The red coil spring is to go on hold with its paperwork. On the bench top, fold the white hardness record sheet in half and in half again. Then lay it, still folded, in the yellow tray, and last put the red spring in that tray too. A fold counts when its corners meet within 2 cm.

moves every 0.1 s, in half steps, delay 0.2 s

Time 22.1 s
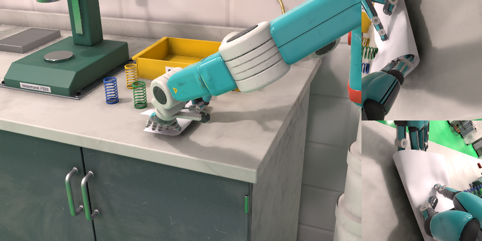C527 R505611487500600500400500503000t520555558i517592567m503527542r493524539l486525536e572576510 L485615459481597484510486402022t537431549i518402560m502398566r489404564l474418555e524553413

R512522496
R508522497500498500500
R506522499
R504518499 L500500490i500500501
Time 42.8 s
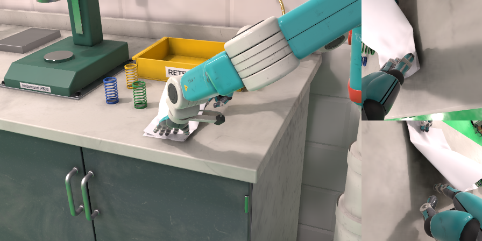C527 R520613496514599501401514491000t520555558i517592568m503527542r493524539l486525536e581576522 L491615454482596480519484403021t536431549i518403560m502399566r489404564l474418555e525550406

L506464501494502499500m504515513
R504498499 L523460515496512499500m503511509
L537464530498522498500m499499500
L542476534498524500500m497491493
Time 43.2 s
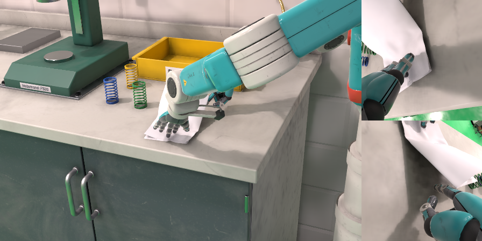C527 R519613496514599501401514491000t520555558i517592568m503527542r493524539l486525536e581576522 L491611454483596479517482403013t536431549i518405564m506411578r489404564l474418555e525547405

L537488530498522500500m497489491
L525494518500514500500m498492493
Lm499494494
L504498501
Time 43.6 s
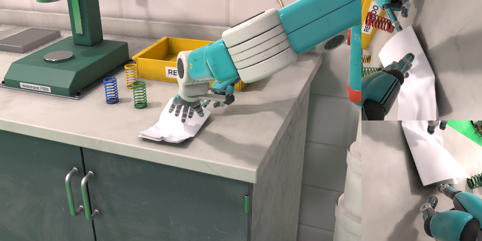C527 R520613496514599501401514491000t520555558i517592568m503527542r493524539l486525536e581576522 L499606460480596481501481402018t536431549i518405564m503402571r489404564l474418555e524546406

hold
hold
R502502500 L497508482499502506500
R502504498 L491520467500504510500
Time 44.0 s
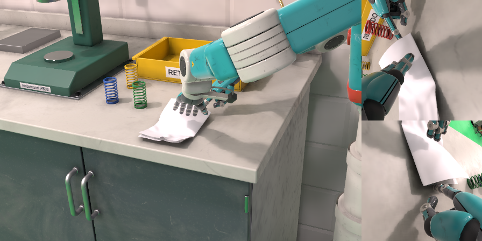C527 R520613496514599501401514491000t520555558i517592568m503527542r493524539l486525536e581576522 L499607460479596482501481402020t536431549i518405564m503399567r489404564l474418555e524546406

R501504494 L493530471499504508500
R501504494 L498534488
L502534498
L504528499
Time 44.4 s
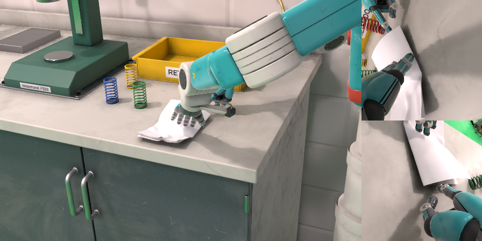C527 R519614495514599501401514491000t520555558i517592568m503527542r493524539l486525536e580576521 L497612455475595482499481402020t536431549i518405564m503399567r489404564l474418555e526548404

L504516499
Li502501501m502503504
Li502503504m503504505
R500500502 Lm503505506
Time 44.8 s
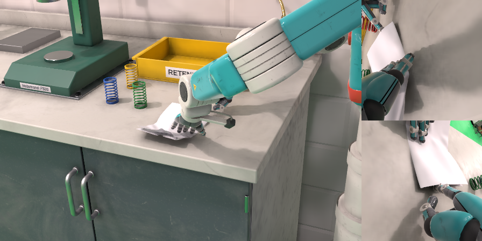C527 R519614495514599501401514491000t520555558i517592567m503527542r493524539l486525536e580576521 L497615455474595483500482402022t536431549i516403561m501395563r489404564l474418555e526550405

L504504501i503504505m503506507
Lm504507508
Li504503504m504507508
Lm504507508
Li504503504m504508509
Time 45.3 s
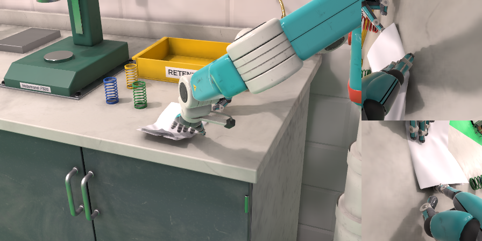C527 R519615495514599501401514491000t520555558i517592567m503527542r493524539l486525536e580576521 L497615456474595484500483401022t536431549i516404562m501396564r489404564l474418555e526550405

R504498501 Li504504505m505508509
Lm505509510
Li504504504
Li504504505m505510510
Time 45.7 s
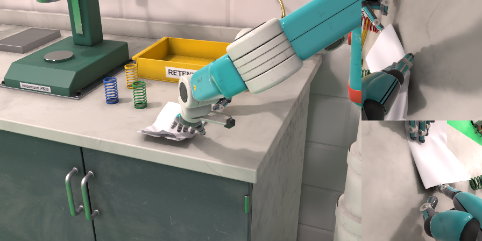C527 R519614495514599501401514491000t520555558i517592568m503527542r493524539l486525536e580576521 L497615456474595484500483401022t536431549i517404562m502397564r489404564l474418555e526550405

Li504504504m505510510
Lm505510510
Li504505505m505511510
Li504505505
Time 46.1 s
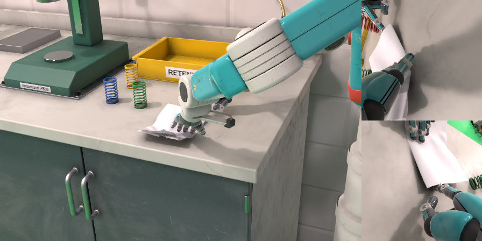C527 R519614495514599501401514491000t520555558i517592568m503527542r493524539l486525536e580576521 L497615456474595484500484401021t536431549i517404563m502397565r489404564l474418555e526550405

R497496496 Li504504504m506511510
R490494489 Li504505504
R483486484500496500500 Lm506511510
R477474483500490500500 Li504504503
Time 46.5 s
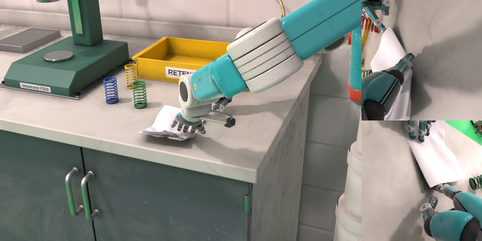C527 R519614495514599501401514491000t520555558i517592568m503527542r493524539l486525536e579576520 L497615456474595485500484401020t536431549i518405564m502399567r489404564l474418555e526550405

R471466484500482500500 Li504504503m506511510
R467466485500474502500 Li504504503
R463470482498470502500 Li504503502
R462476476499470504500 Li503503502m506510510
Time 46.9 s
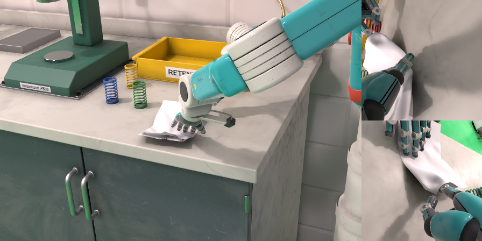C527 R513609492514599503403514482000t520555558i517591568m503527542r493524539l486525536e573573518 L497615456474595485500484401019t536431549i518405564m502399567r489404564l474418555e526550405

R461488474499474504500 Li503502501
R463500474499480504500 Li503502500m507511510
R468508477498486502500 Li503501500
R477510481 Li503500498m506512511
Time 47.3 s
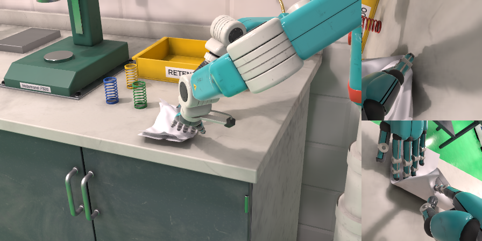C527 R505605487511599504408511463000t520555558i517592567m503527542r493524539l486525536e565568513 L497615456474595485500484401020t536431549i518405564m502398567r489404564l474418555e526550405

R486508488500498502500 Li503499497m506511510
R495504497 Li503499496
Li503498496
Li503498495
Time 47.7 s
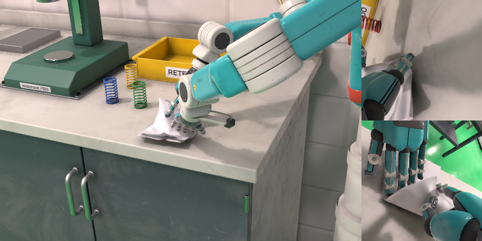C527 R500607483509599504410510458000t520555558i517592567m503527542r493524539l486525536e562566509 L497615456474595485500484401021t536431549i519404563m503398566r489404564l474418555e526550405

Li502498495
Li501498495m507512511
Li499499499
R513492506500502500500 Li497501501m507513511
R529482514500506498500 Li497501502
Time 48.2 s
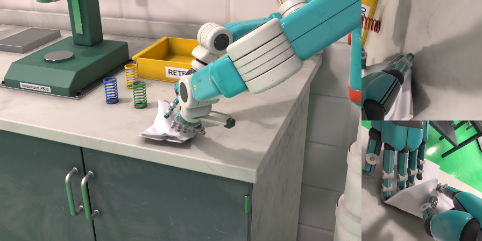C527 R500607483509599504410510458000t520555558i517592567m503527542r493524539l486525536e562566509 L497615456474595484500484401022t536431549i521402560m502397566r489404564l474418555e526550405

R544476521500512498500 Li498502503
R553476526501516496500 Li499502503
R557482529501518496500 Li500501502
R560490531501518496500 Li500501501m507513511
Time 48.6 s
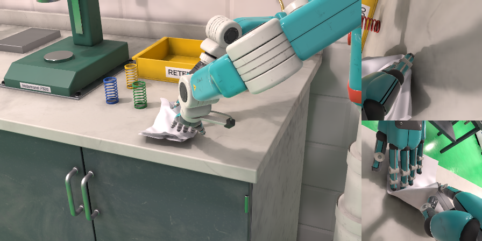C527 R509603488512599504406512467000t520555558i517592567m503527542r493524539l486525536e567570516 L497615456474595484500484401021t536431549i518404562m502398566r489404564l474418555e526550405

R558500535502516498500
R553508542500512498500 Lm508514511
R550512545500508500500
R543512542 Lm508514512
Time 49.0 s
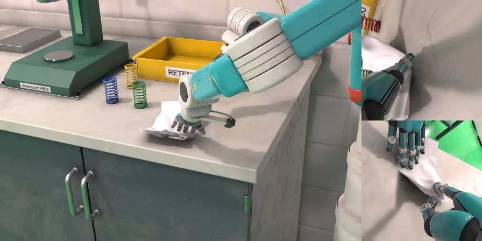C527 R518603495513599503404514476000t520555558i517592567m503527542r493524539l486525536e577573524 L497615456474595484500484401020t536431549i518404563m502398566r489404564l474418555e526550405

R531508529 Li499501501m508515512
R516504514 Li500501500
Li500501500m508514512
Li500501499
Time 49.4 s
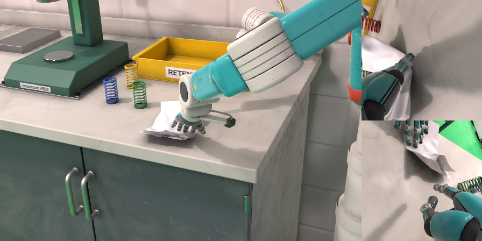C527 R525605501513599503403513478000t520555558i517592567m503527542r493524539l486525536e585573529 L497615456474595484500484401020t536431549i518405563m502399567r489404564l474418555e526550405

Li500500498
Li500499497m508514512
Li500499497
R499508494500496500500 Li500499496
R492522485500488500500 Li500498496
R484532476500484500500 Li500500498
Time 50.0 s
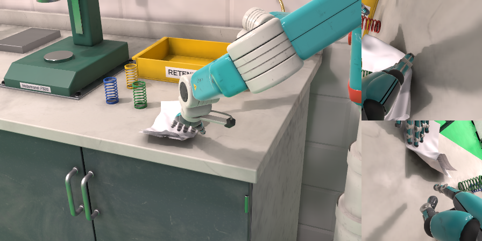C527 R525605501513599503403514478000t520555558i517592567m503527542r493524539l486525536e584573528 L497615456474595484500484401021t536431549i518404562m502398566r489404564l474418555e526550405

R477536471500484500500 Li500501502m509515513
R469532473500488500500 Li500503505
R458522478
R453512487
